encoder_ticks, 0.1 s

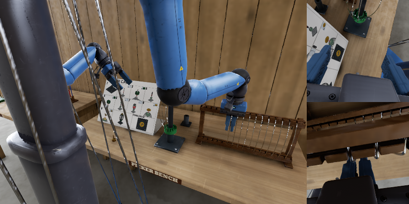R joints 35 2 92 0 -94 -32, 382 -424 903, 0 0 -100, -6 -100 0, 10. L joints 4 -14 124 44 -104 -75, 354 83 1056, 6 -67 -74, -100 -9 0, 94. Torso joints 841. Base. Camera -331 -381 1309, 84 38 -40, 40 -92 -3
2443,2069,3092,2049,980,1689,10,2089,1893,3464,2546,862,1199,94,841,0,0,2048

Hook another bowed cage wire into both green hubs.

2438,2078,3076,2049,987,1695,10,2089,1892,3465,2546,861,1199,94,841,0,0,2048
